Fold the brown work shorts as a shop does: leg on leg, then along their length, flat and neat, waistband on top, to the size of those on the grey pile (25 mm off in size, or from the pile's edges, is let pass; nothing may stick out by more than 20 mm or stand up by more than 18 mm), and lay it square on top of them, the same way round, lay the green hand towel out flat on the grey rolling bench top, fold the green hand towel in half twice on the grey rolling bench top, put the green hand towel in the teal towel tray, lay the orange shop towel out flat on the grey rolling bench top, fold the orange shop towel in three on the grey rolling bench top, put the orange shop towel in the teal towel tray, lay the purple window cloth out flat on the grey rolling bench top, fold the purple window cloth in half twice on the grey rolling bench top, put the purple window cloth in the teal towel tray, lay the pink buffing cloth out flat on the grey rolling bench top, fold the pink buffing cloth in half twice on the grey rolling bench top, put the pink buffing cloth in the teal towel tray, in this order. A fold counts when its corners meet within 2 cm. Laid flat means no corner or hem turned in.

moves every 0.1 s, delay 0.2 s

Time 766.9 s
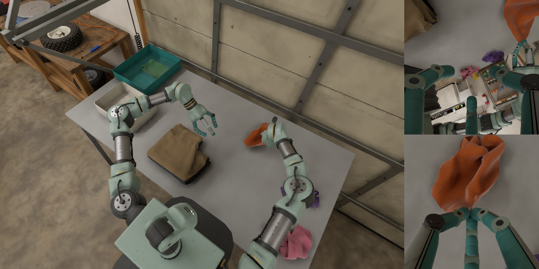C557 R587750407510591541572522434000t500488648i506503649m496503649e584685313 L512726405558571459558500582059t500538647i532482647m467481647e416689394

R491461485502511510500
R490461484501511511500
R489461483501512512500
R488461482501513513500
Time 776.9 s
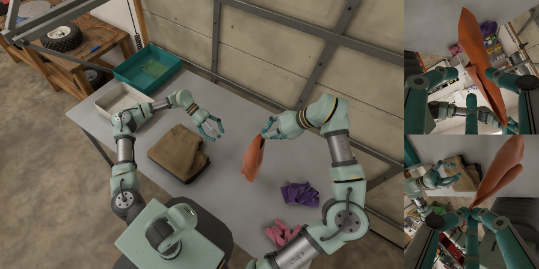C557 R559669362450584522510530405000t500488648i507503649m497503649e590648285 L520722396571543444562501579047t500531647i527484647m473484646e416699395

R499498496503486493500 L506497490496501495500
R499498496503486493500 L507496490496501495500
R500498496503487494500 L506498491496501495500
R500498495503488495500 L506499491496501495500
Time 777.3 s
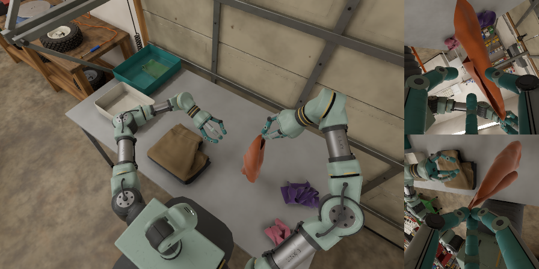C557 R559669361453587516529532410000t500488648i506503649m497503649e587646287 L523721393573536441563500578047t500531647i527484647m473484646e417702395

R501499496502490495500 L505498492497501496500
R500499496502491496500 L505498493497501497500
R499499496502493497500 L503497494498501498500
R499499496502495498500 L502498495498501498500
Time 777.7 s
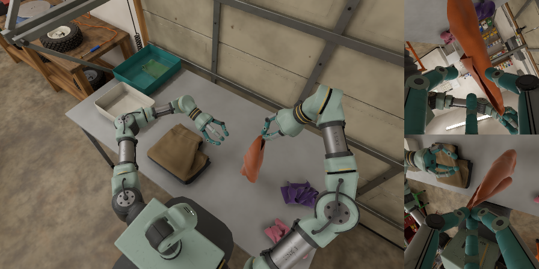C557 R559668360457590512544533416000t500488648i506503649m497503649e584644288 L525721391574529439564500577047t500531647i527484647m473484646e418705395

R500499497501497498500
L501498497
hold
hold
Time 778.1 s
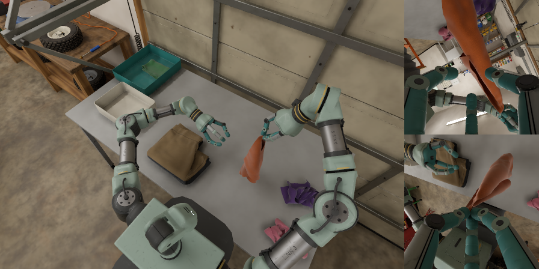C557 R559668360459590511550533420000t500488648i506503649m497503649e584644288 L525720389574526437565501576047t500531647i527484647m473484646e418706395

hold
hold
hold
hold
